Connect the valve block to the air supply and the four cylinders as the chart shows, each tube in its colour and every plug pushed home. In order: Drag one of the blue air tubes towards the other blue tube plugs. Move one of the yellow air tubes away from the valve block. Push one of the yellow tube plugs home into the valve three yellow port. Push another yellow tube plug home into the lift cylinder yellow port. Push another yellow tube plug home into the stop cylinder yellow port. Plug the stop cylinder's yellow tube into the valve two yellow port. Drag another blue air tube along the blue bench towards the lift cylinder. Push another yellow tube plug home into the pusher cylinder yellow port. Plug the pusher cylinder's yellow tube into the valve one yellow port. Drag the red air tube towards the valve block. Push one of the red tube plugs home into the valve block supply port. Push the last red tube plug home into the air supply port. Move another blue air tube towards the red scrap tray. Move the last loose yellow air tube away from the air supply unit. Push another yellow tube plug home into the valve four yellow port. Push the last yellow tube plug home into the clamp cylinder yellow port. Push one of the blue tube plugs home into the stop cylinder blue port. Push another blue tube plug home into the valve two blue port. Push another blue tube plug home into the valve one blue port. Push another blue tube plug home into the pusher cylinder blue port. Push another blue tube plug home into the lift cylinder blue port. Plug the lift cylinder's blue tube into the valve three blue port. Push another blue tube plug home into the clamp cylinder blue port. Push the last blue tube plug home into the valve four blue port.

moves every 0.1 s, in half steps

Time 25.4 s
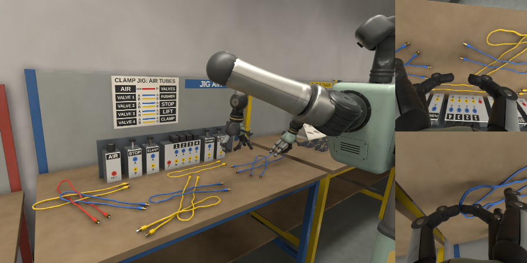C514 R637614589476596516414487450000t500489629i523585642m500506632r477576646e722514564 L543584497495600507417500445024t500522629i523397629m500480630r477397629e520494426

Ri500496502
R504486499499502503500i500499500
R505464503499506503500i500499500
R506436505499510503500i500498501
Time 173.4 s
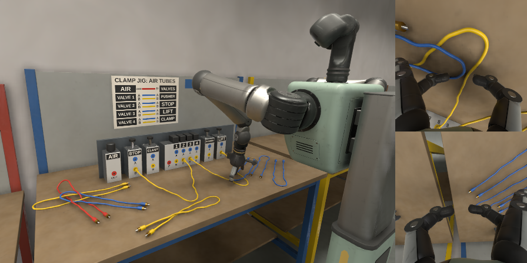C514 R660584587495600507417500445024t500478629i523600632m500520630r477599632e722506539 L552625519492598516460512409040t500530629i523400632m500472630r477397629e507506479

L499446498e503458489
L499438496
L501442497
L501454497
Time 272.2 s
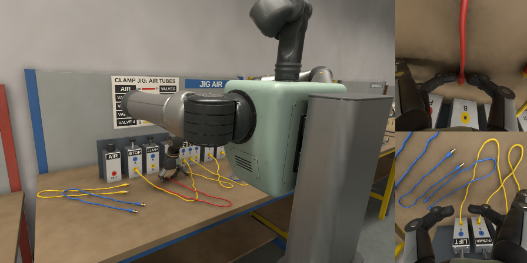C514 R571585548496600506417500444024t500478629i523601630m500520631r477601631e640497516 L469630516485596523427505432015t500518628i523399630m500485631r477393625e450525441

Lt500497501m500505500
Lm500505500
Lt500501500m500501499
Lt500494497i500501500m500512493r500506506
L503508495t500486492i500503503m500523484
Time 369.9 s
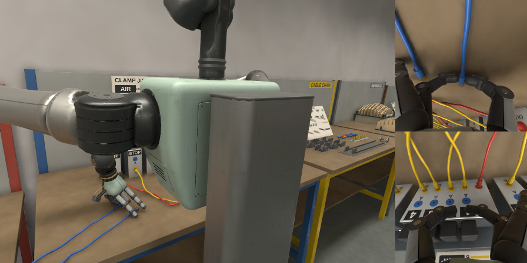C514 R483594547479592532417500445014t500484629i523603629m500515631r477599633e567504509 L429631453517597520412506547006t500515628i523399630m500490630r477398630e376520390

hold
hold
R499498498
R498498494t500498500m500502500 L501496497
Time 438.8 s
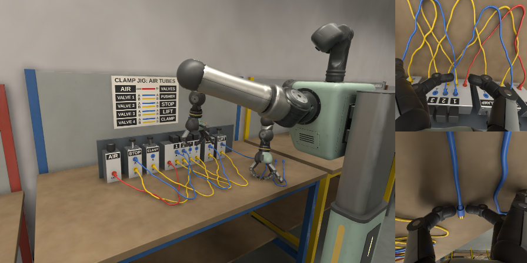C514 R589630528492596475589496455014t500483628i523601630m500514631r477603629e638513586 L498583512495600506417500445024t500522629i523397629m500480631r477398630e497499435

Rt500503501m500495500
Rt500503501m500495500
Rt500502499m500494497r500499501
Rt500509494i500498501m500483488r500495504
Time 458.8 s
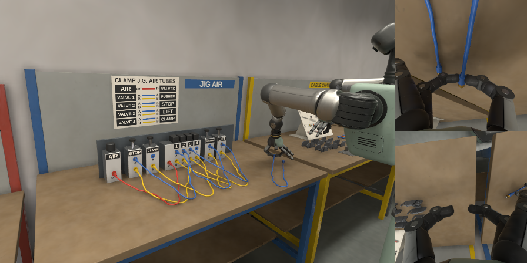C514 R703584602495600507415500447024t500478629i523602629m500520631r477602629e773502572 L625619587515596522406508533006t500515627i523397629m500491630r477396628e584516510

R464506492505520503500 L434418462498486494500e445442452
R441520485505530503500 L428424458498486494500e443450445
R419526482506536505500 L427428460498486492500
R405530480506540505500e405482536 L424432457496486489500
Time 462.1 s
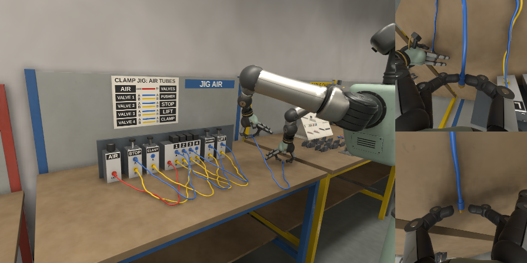C514 R640627587505596526407495537024t500478629i523602629m500520631r477602629e696517581 L583584564532591525406533502006t500515627i523397629m500491630r477396628e553500471

R501524497
R501514497
R502506499
Rt500500501
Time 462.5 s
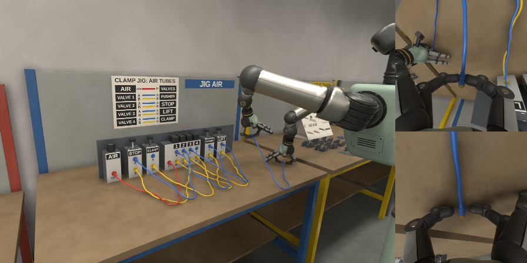C514 R641630587505596526407495537024t500479628i523602629m500520631r477602629e695519581 L583584564532591525406533502006t500515627i523397629m500491630r477396628e553500471

Rt500500502
hold
Rm500498500
R501504497501500502500t500503501m500495500
Rt500504501
R499504498m500495500
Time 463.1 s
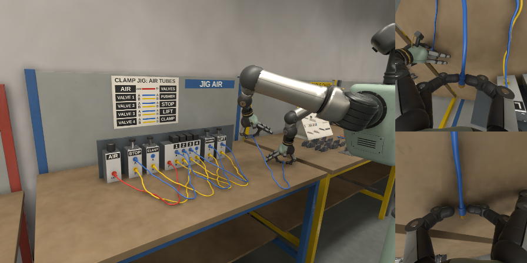C514 R641630586505596526407495537020t500480628i523602629m500518631r477602629e696519581 L583584564533591525406533502006t500515627i523397629m500491630r477396628e553501471

Rm500495500
Rt500502501m500495500
Rt500502501m500495500
Rt500503501m500495500
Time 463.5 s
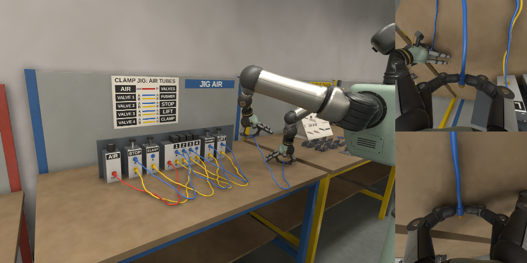C514 R640630586505596526407495537012t500482628i523602629m500512631r477602629e696519581 L583584564533591525406533502006t500515627i523397629m500491630r477396628e553501471

Rt500499501m500499500
Rt500506497i500497502m500489493r500497502
Rt500513492i500494505m500479484r500495505
Rt500518489i500494505m500473477r500494505
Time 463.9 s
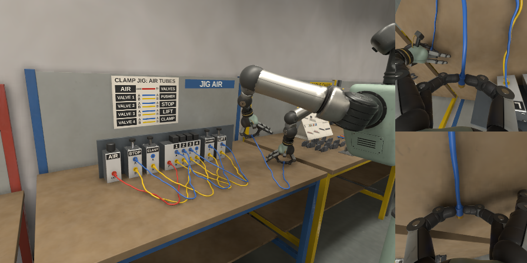C514 R640630586505596526407495536008t500484627i523601630m500509629r477600631e696519581 L583584564533591525406533502006t500515627i523397629m500491630r477396628e553501471

Ri500494505m500475480r500494505
Rt500518490i500494505m500474480r500494505
Ri500494505r500493505
Ri500504496r500507494
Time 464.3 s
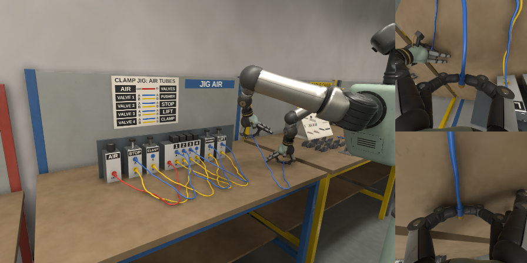C514 R640630586504596526407494537006t500485627i523599632m500509629r477594637e696519582 L583584564533591525406533502006t500515627i523397629m500491630r477396628e553501471

Ri500508493m500473480r500509492
Ri500508492r500511491
hold
Ri500499500
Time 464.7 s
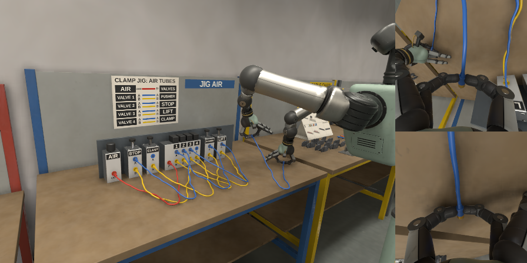C514 R640630586504596526407494537006t500485627i523606626m500509629r477604628e696519581 L583584564533591525406533502006t500515627i523397629m500491630r477396628e553501471

Ri500497503
hold
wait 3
R502482499501496502500 L486500488499494498500
R497460497501492504500 L464504474499486496500
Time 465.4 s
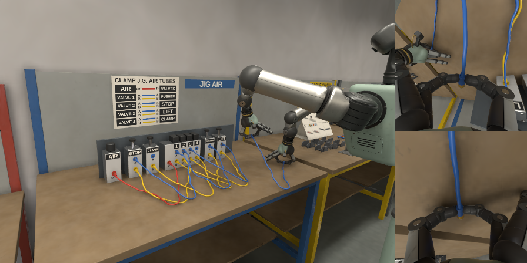C514 R640629586504597526407494535006t500485627i523603628m500509629r477604628e696518582 L581584564533591525406534500006t500515627i523397629m500491630r477396628e553501470

R474440485502484506500 L442508457499480496500
R451432471502476506500e486458490 L423510442498478494500
R437432465502470508500e474456483 L412510435498478494500
R432440463502468506500 L411510438498478494500
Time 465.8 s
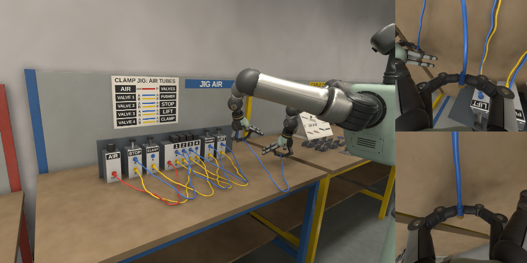C514 R631616582495596527402489519006t500485627i523603628m500509629r477604628e695509580 L565586553532590529408537485006t500515627i523397629m500491630r477396628e547504456

R428442464502468508500 L414512439498478494500
R428446464501468508500 L416514439499478492500
R425446463499466511500 L414512439501478491500e491516446
R424450459498464515500e483480486 L411510438501478489500e495514451
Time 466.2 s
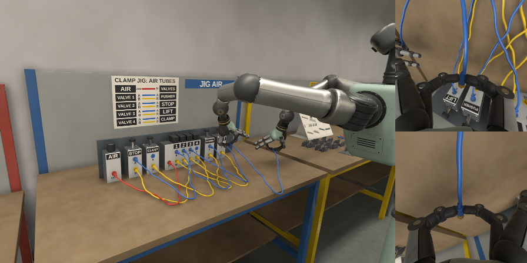C514 R614604574482595525402483495006t500485627i523603628m500509629r477604628e689504576 L546589540532588535415543470006t500515627i523397629m500491630r477396628e544508442

R422458458497464518500e488486489 L414508439503478489500e495518458
R420462458496464520500e490496495 L416510440504478486500e497520463
R418468459493464523500e494506500 L424510446505480488500e500516473
R420472460491464524500 L437508455503482491500
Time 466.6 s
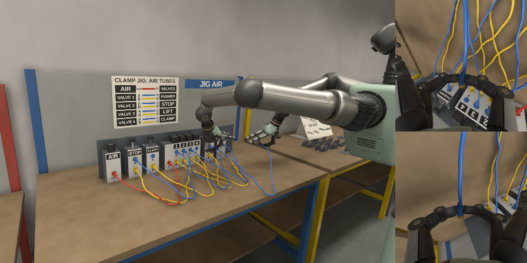C514 R595595564463592515410469469006t500485627i523603628m500509630r477604628e687502574 L527592527534584542425552459006t500515627i523397629m500491630r477396628e543512432

R432476465492466521500 L457504470502486493500
R447480471493472517500 L475502481503490495500
R467486481493478513500 L491500490501494497500
R481490487495484510500
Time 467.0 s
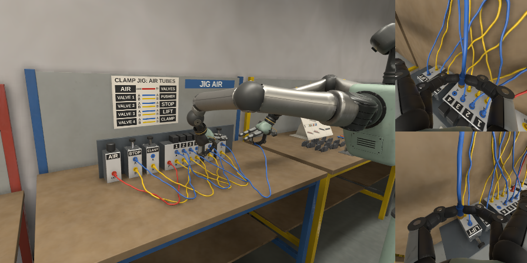C514 R582591558451587501423457453006t500485627i523603628m500509630r477604628e687505575 L520593522534582547431556454006t500515627i523397629m500491630r477396628e543514429

R494494495495492506500
hold
hold
R503498497501500502500
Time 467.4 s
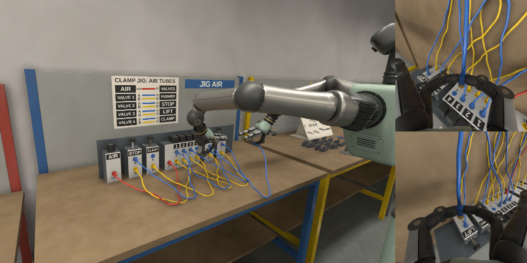C514 R581591557449586497426454451006t500485627i523603628m500509630r477604628e687506576 L520593522534582547431555453006t500515627i523397629m500491630r477396628e543514429

hold
hold
R503498501
hold
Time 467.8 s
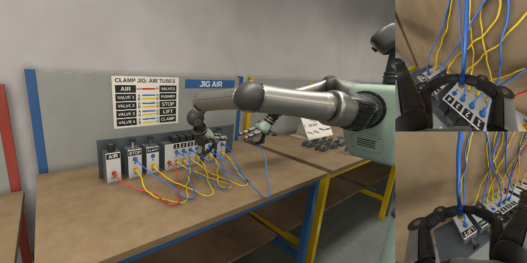C514 R581591557448585498426454451006t500485627i523603628m500509630r477604628e688506576 L520593522534582547431555453006t500515627i523397629m500491630r477396628e543514429

hold
L504496501
hold
hold
hold
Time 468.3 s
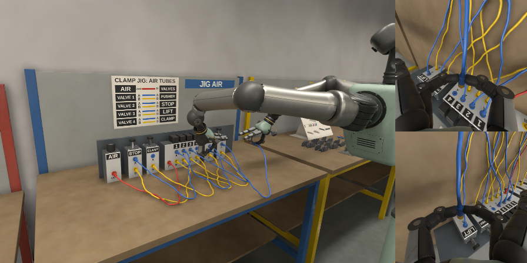C514 R581591557448586498426454451006t500485627i523603628m500509630r477604628e688506576 L520593523534582547431555453006t500515627i523397629m500491630r477396628e543514430

B501503500
B504511500
B508522500
B512533500
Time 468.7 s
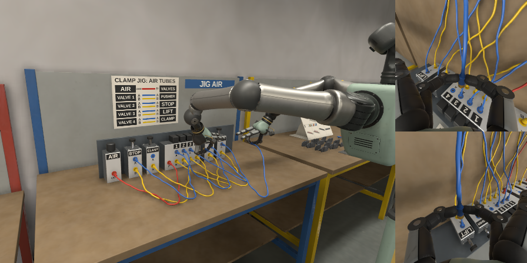C514 R575590556448585497426453451006t500485627i523603628m500509630r477604628e683506575 L515592521534582546431555453006t500515627i523397629m500491630r477396628e538514429

B515543500
B517550500
B519554501
B520556501
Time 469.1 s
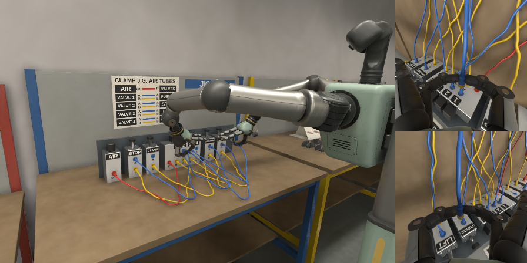C514 R551591550448586497426454451006t500485627i523603628m500509630r477604628e661506569 L490593515534582547431556453006t500515627i523397629m500491630r477396628e517514423

B519554500
B518551500
B515544500
B512534501
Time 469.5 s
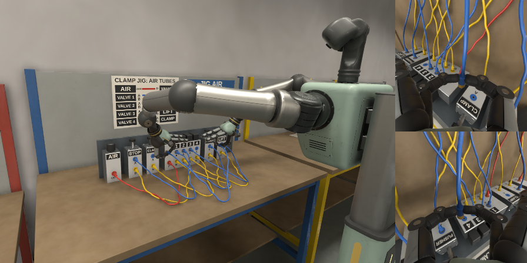C514 R529591544449586497426454451006t500485627i523603628m500509630r477604628e639506564 L468593510534581547431556453006t500515627i523397629m500491630r477396628e494514417

B509525501
B505513500
hold
hold
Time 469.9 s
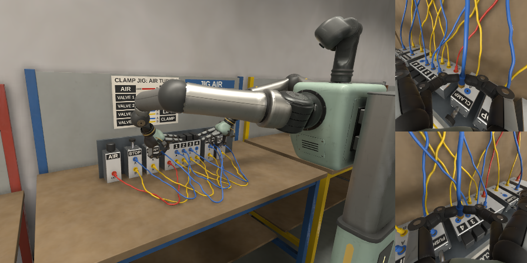C514 R524591543448586497426454451006t500485627i523603628m500509630r477604628e632506562 L464593509534582547431556453006t500515627i523397629m500491630r477396628e487514415

hold
hold
hold
hold
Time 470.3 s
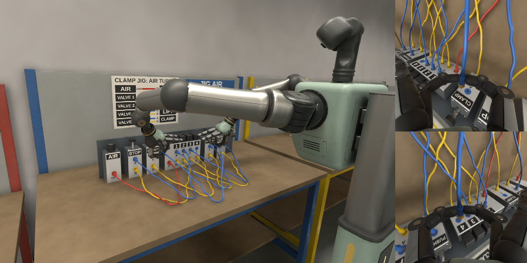C514 R524591543448586497426454451006t500485627i523603628m500509630r477604628e631506562 L464593508534582547431556453006t500515627i523397629m500491630r477396628e487514415

hold
hold
L497508511
L486522523
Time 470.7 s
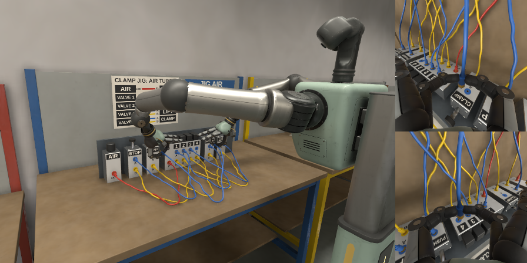C514 R525591543448585497426454451006t500485627i523603628m500509630r477604628e631506562 L463594510534582547431556453006t500515627i523397629m500491630r477396628e487514417

L478534536
L472540544
L475540541
R504498499 L481536533
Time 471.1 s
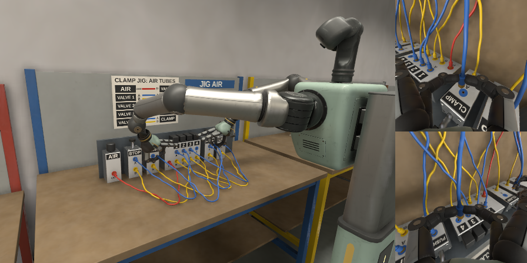C514 R524591543448586497426454451006t500485627i523603628m500509630r477604628e631506562 L457603519535582546431556453006t500515627i523397629m500491630r477396628e487518431

L487528525503500501500
L492518515
L496508508501500502500
hold
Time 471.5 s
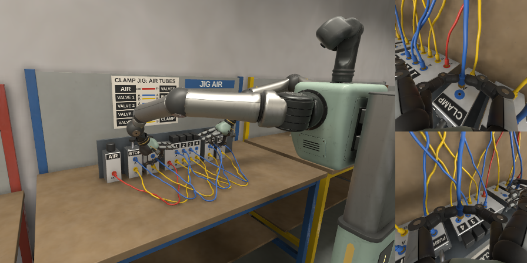C514 R524591543448586497426454451006t500485627i523603628m500509630r477604628e631506562 L455607523534581547431556454006t500515627i523397629m500491630r477396628e488522439

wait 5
L503496497
hold
hold
hold
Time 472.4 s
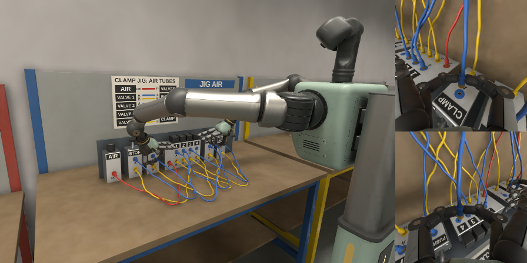C514 R524591543448586497426454451006t500485627i523603628m500509630r477604628e631506562 L455607522534581547431556454006t500515627i523397629m500491630r477396628e488521438

L501496502497502499500
L496494508497506497500
L492494515
L493496519
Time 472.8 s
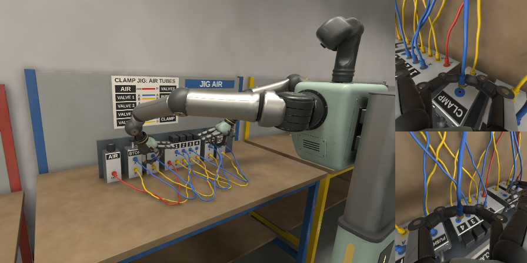C514 R524591543448586497426454451006t500485627i523603628m500509630r477604628e631506562 L453607524537581545430556455006t500515627i523397629m500491630r477396628e490522445

L493496517
L493496513
L497496509
L500498506
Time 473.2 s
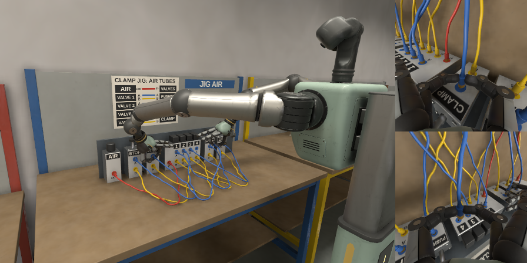C514 R524591543448586497426454451006t500485627i523603628m500509630r477604628e631506562 L451606527537581545430556455006t500515627i523397629m500491630r477396628e492524452

hold
hold
L502496499
hold
hold
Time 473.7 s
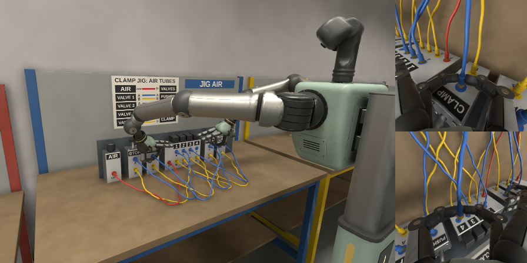C514 R524591543448586497426454451006t500485627i523603628m500509630r477604628e631506562 L451607528537582545430556455006t500514627i523397629m500490630r477396628e492524453

L499496504
L496494508498500501500
L497494509
L495494512
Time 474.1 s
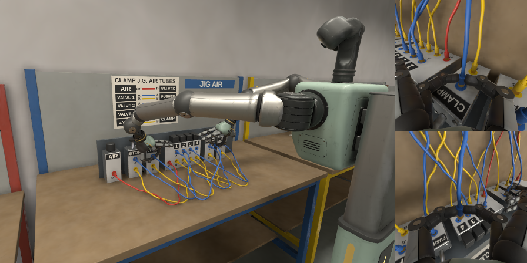C514 R525591543448585497426454451006t500485627i523603628m500509630r477604628e631506562 L450606529537582544430556455006t500514627i523397629m500490630r477396628e494525456

L493496513
L493496513
hold
hold
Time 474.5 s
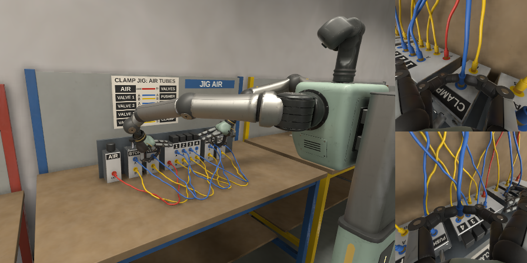C514 R525591543448585497426454451006t500485627i523603628m500509630r477604628e631506562 L450607530537582544431556454006t500514627i523397629m500490630r477396628e495527459

hold
R488510516498500501500 L499494504t500487492i500500499m500522485
R473522534494498502500 L501494502t500495498m500509496
R457534549489498506500 Lt500501500m500501500
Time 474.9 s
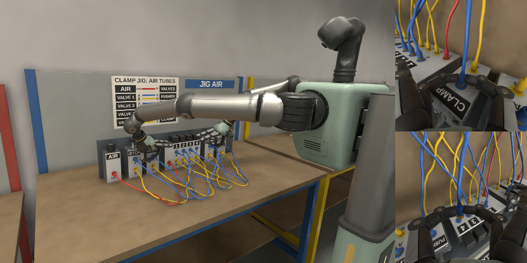C514 R522593546448585496427453451006t500485627i523603628m500509630r477604628e630509562 L450607530537582544431556454006t500514627i523399631m500490630r477396628e495527458

R450540560487498511500 L501494502i500498498m500499500
R457546558488498510500 L503496501
R467546548494500506500 L508498498t500501500m500500499
R478536530497500505500 Lt500503500m500498499
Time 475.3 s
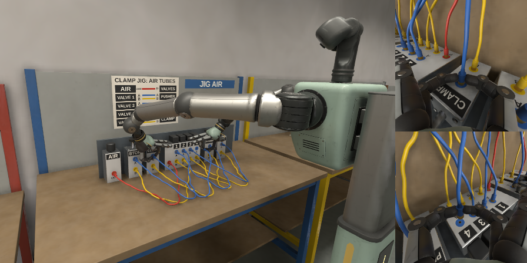C514 R511603559444582488430445455006t500485627i523603628m500509630r477604628e625520560 L449606530537582544430555455010t500516627i523401632m500488631r477396628e494526458

R489524518 L508494491t500508501m500492500
R497512509 L505482482t500510502m500490500r500501500
R501502504 L500468473499498504500t500507501m500493500r500501501
R504498499 L494450466496496520500t500502501i500496496m500497500
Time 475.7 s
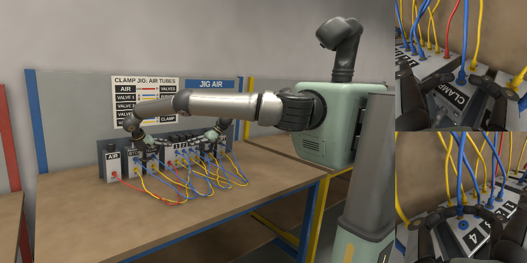C514 R509607561443581488431444455006t500485627i523603628m500509630r477604628e623524559 L449603527535583544430554454025t500523629i523401632m500480631r477398629e492522453

L490436463490494535500t500498500
L492432469487494546500i500497498
L493440479485494553500
L494452487487494550500i500496496
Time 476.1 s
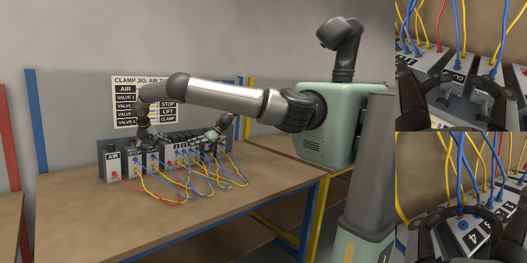C514 R509607561442581488431444454006t500485627i523603628m500509630r477604628e623524559 L445591521505592538419526447024t500522628i523399631m500480631r477397629e489508434

L495460491490496543500i500498498
L496472493493498532500
L498482494494500521500
L501490497495500512500
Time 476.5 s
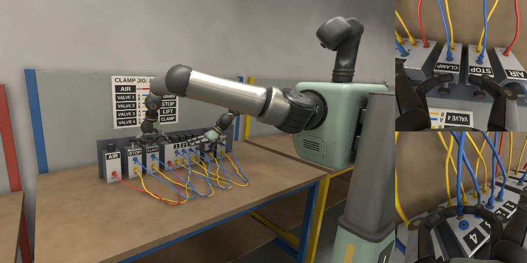C514 R509607561443581488431444455006t500485627i523603628m500509630r477604628e623524559 L443585519481593532416502445024t500522629i523397629m500480631r477397629e489504429

hold
hold
hold
hold
R502494499489488493500
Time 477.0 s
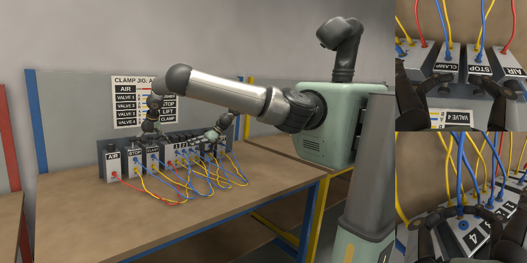C514 R509607561443581488431444455006t500485627i523603628m500509630r477604628e623524559 L443584519479593532416500445024t500522629i523397629m500480631r477397629e489503429

R500490500479478486500
R499490498482484491500
hold
hold
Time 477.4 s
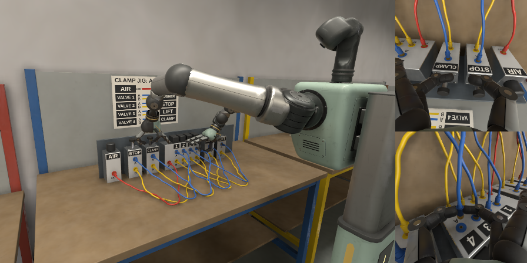C514 R509606561450582473432443453006t500485627i523603628m500509630r477604628e617524554 L443585519479593532416500445024t500522629i523397629m500480631r477397629e489503429

hold
L504496499
hold
R500498500
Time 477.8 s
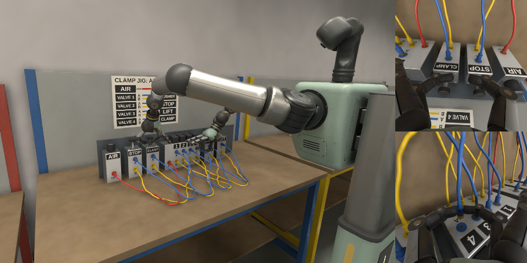C514 R509606561450582474432443454006t500485627i523603628m500509630r477604628e617524554 L443584519479593532416500445024t500522629i523397629m500480631r477397629e489503429

R497498505502500499500
R497498509
R494498514
R493500517
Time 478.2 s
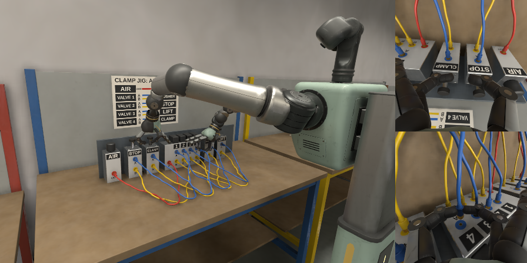C514 R508606562450583474432444453006t500485627i523603628m500509630r477604628e614525552 L443584519479593532416500445024t500522629i523397629m500480631r477397629e489503429

R492498515
R493496513500500500500
R499496509
R499496509
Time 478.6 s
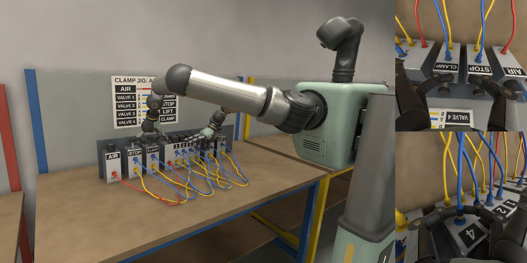C514 R506606565450583474432444453006t500485627i523603628m500509630r477604628e610526548 L443584519479593532416500445024t500522629i523397629m500480631r477397629e489503429

hold
hold
hold
hold
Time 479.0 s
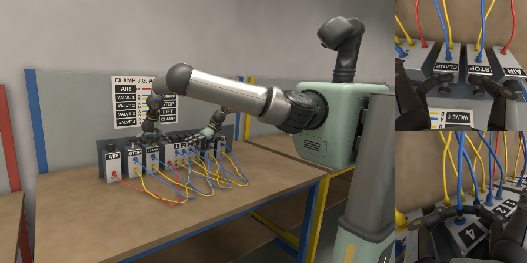C514 R506606565450583474432444453006t500485627i523603628m500509629r477604628e609527547 L443584519479593532416500445024t500522629i523397629m500480631r477397629e489503429

hold
hold
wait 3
R508498504
R514498498501500502500
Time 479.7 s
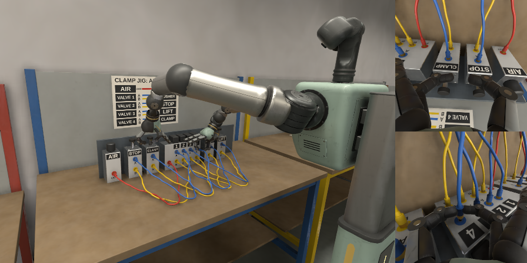C514 R506606565450583474432444453006t500485627i523603628m500509630r477604628e610526548 L443584519479593532416500445024t500522629i523397629m500480631r477397629e489503429

R513498496
R512498492
R507496496
R503496501
